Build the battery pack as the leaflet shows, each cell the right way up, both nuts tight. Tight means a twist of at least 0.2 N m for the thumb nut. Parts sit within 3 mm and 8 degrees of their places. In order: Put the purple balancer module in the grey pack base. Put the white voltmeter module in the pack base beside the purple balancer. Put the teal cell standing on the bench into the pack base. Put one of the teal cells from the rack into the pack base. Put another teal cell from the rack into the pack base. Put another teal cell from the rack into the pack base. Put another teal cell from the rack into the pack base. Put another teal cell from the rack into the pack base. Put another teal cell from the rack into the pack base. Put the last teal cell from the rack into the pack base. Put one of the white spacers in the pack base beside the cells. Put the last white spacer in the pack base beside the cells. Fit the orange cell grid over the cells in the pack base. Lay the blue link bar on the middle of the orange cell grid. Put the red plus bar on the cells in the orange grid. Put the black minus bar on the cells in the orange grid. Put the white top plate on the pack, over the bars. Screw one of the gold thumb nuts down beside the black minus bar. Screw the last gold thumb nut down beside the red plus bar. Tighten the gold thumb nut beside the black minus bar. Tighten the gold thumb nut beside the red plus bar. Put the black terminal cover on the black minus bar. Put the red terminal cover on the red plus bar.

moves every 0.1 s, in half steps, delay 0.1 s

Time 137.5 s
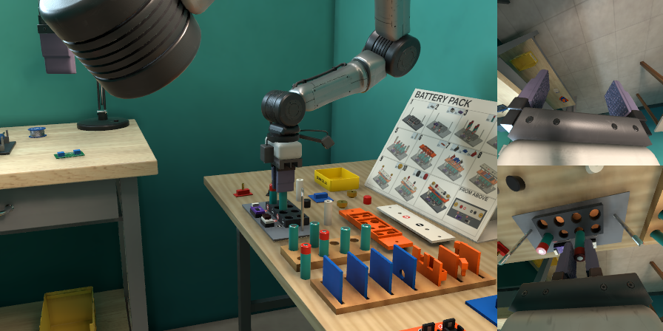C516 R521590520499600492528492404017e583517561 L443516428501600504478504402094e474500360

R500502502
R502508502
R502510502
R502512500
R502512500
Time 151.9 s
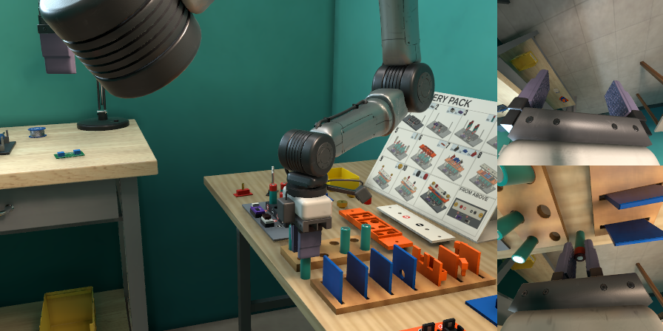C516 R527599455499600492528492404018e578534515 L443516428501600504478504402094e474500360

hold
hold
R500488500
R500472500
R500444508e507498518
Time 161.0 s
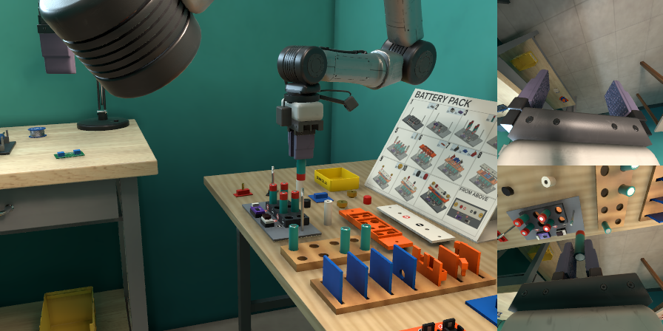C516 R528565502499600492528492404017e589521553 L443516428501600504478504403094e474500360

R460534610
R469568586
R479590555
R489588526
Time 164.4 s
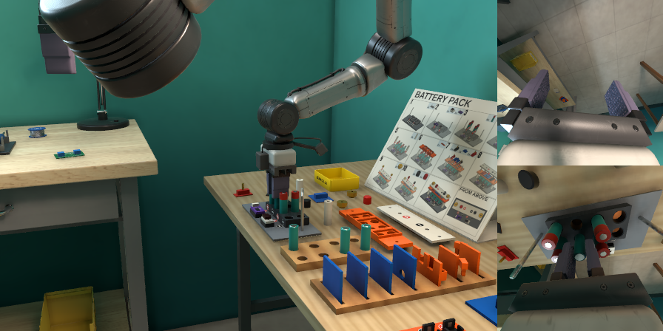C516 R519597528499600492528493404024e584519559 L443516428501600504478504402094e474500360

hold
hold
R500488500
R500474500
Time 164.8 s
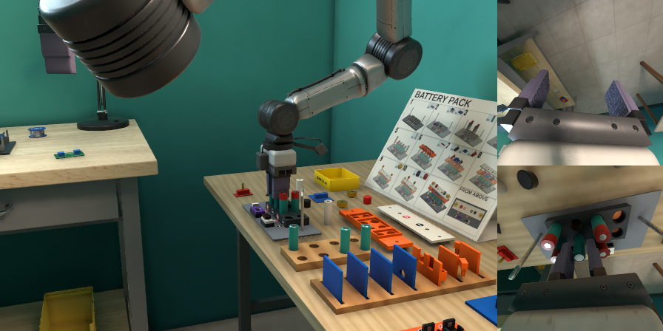C516 R519596528499600492528493404024e584519559 L443516428501600504478504402094e474500360

R501454494
R503438482500500500509
R505438452
R507450422
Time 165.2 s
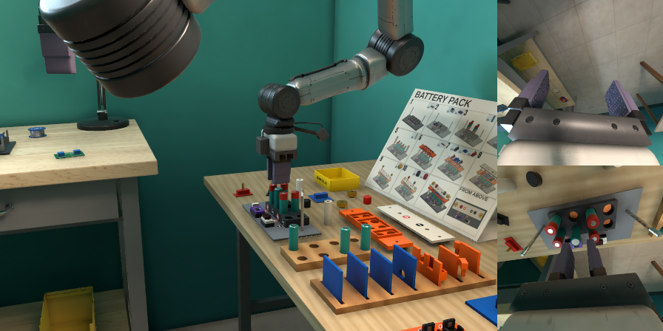C516 R519586525499600492528493404024e585517561 L443516428501600504478504403094e474500360

R511470394
R511486382
R512496378
R512502378
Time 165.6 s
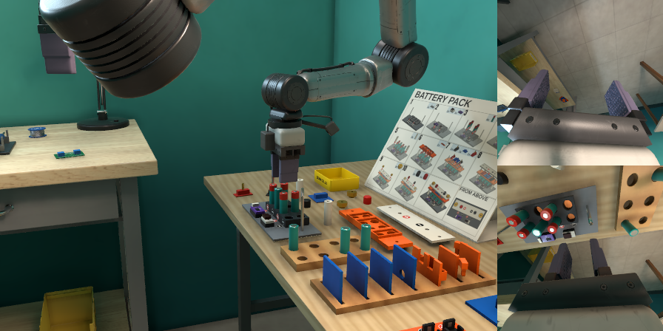C516 R521580503499600492528493404033e585522551 L443516428501600504478504402094e474500360

R512514386
R510526400
R505538432
R503542462
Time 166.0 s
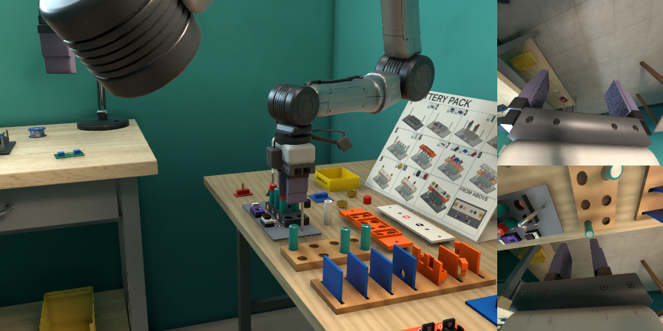C516 R524584480499600492528493404033e583530534 L443516428501600503478504402094e474500360

R502534488
R500522498
R500514502
R498508500
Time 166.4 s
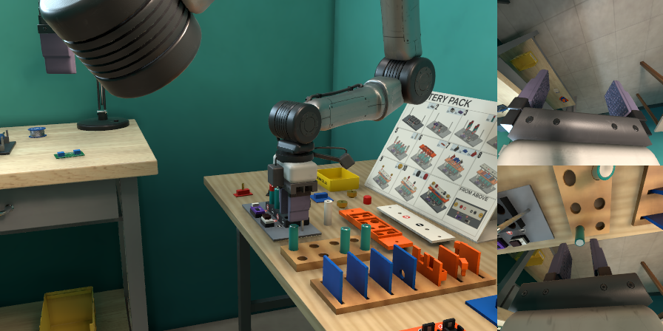C516 R524590477499600492528493404033e582531530 L443516428501600504478504402094e474500360

R500504502
hold
hold
hold
R500514500
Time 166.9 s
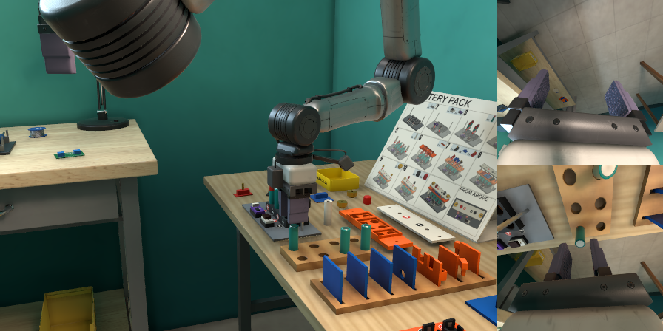C516 R524591477499600492528493404033e582531530 L443516428501600504478504402094e474500360

R500528500
R500532500
R500530498500500500475
R500522500
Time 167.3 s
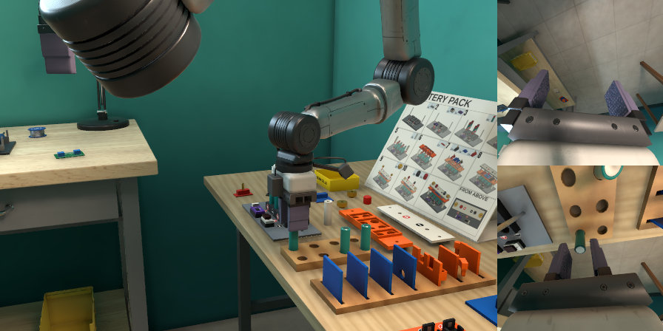C516 R524596477499600492528493404033e582531529 L443516428501600504478504402094e474500360

R500512500
R500504502
hold
hold
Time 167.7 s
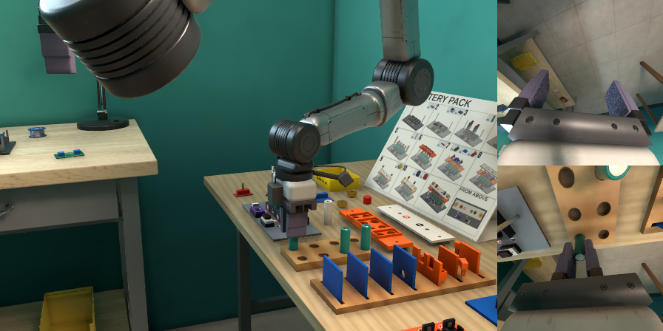C516 R524599477499600492528493404018e581531528 L443516428501600504478504402094e474500360

R500488500
R502470502
R500444508
R498424520
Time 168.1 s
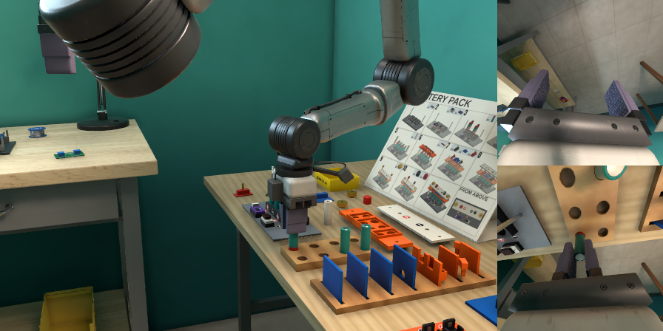C516 R524596477499600492528493404017e582531529 L443516428501600504478504402094e474500360

R498422553
R499434586
R500452612
R501470620500500500500
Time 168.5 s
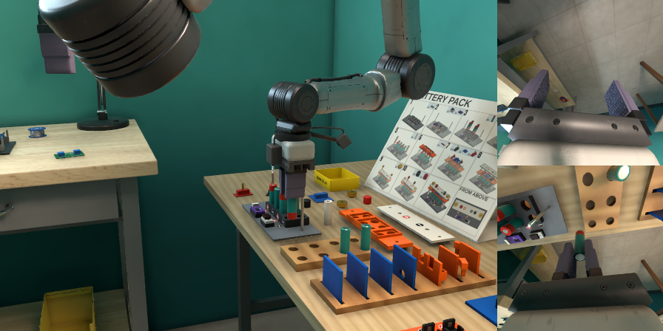C516 R524581488499600492528493404017e585528538 L443516428501600504478504402094e474500360

R501500606
R501530580
R501550545
R500554518
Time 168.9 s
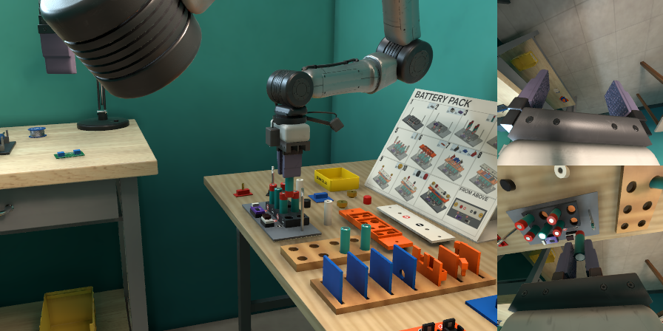C516 R524580510499600492528492404017e588520554 L443516428501600504478504403094e474500360

R501542504
R500524500
R500512500
R500508500
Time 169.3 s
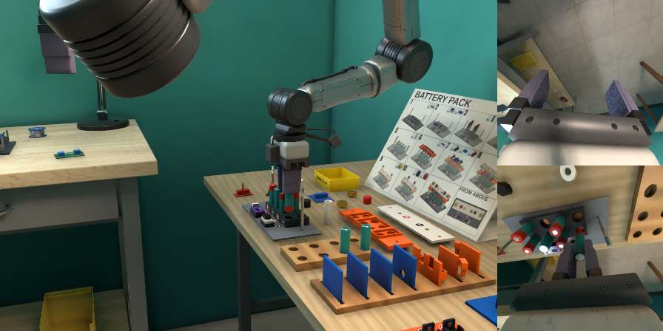C516 R524588512499600492528492404017e588521553 L443516428501600504478504402094e474500360

hold
hold
R500500500
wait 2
R500504500
R500510500
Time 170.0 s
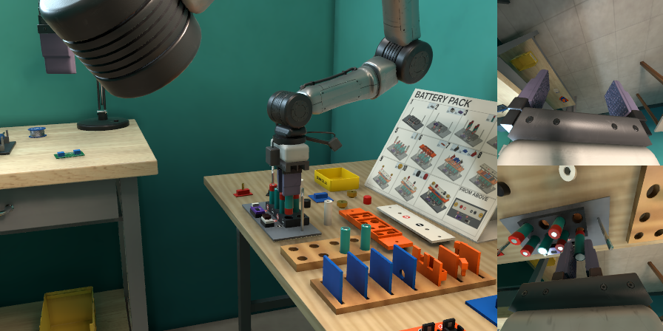C516 R524590512499600492528493404017e588521553 L443516428501600504478504402094e474500360

R500512500
R500512500
R500510500
R500512500
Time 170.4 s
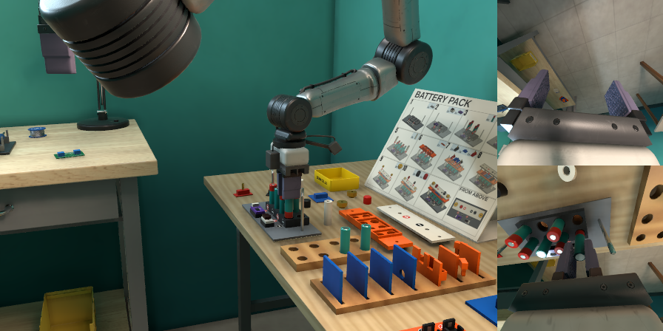C516 R524592512499600492528493404017e588521552 L443516428501600504478504402094e474500360

R500512500
R500512500
R500510500
R502510500
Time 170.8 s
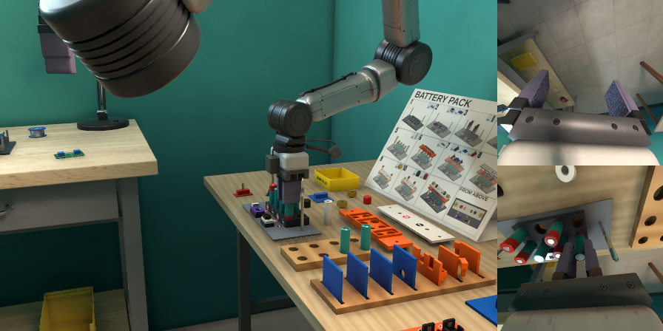C516 R524595512499600492528493404017e587522551 L443516428501600504478504402094e474500360

R502508500
hold
R500502500
hold
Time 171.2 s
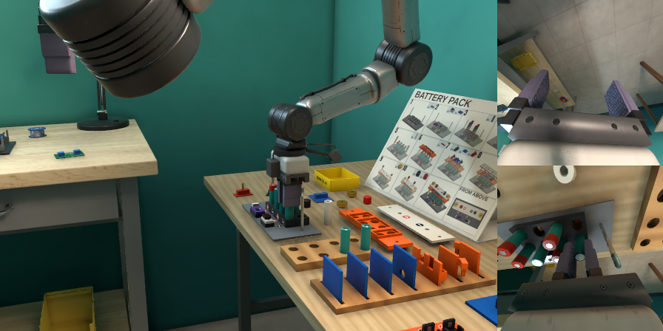C516 R524596512499600492528493404017e587522551 L443516428501600504478504402094e474500360

hold
R500500500500500500515
R500500500500500500507
hold
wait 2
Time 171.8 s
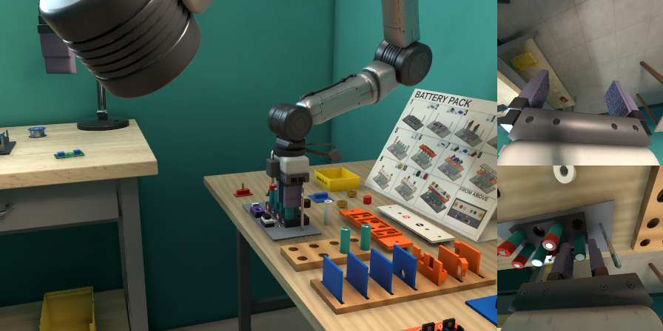C516 R524596512499600492528492404032e587522551 L443516428501600504478504402094e474500360

hold
hold
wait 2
R500488500
R500472500
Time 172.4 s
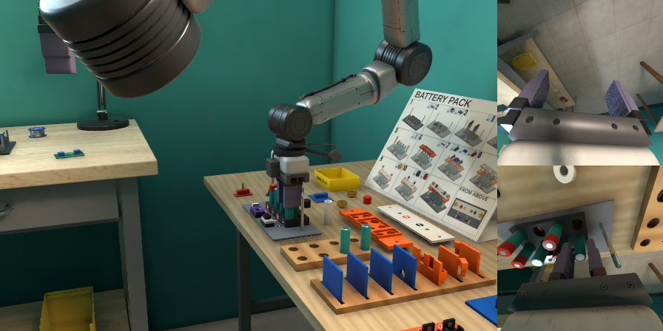C516 R524596512499600492528493404024e587522551 L443516428501600504478504402094e474500360

R500444498
R504424491500500500509
R514416472
R528424452
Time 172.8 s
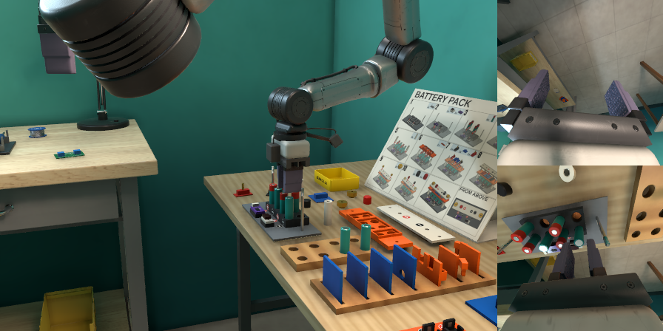C516 R525586511499600492528493404024e589520554 L443516428501600504478504402094e474500360

R545450425
R560478404
R568502395
R567520397
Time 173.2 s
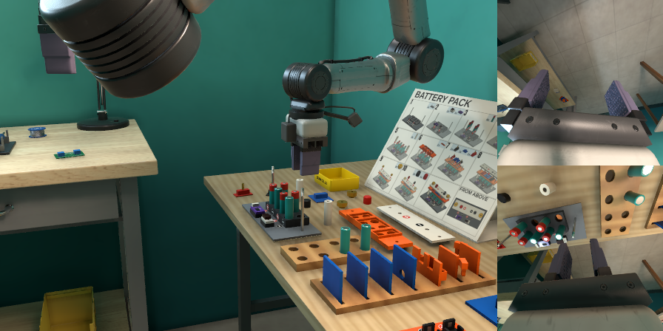C516 R533574497499600492528493404033e594521548 L443516428501600504478504402094e474500360

R561538406
R551548418
R533552445
R516552471
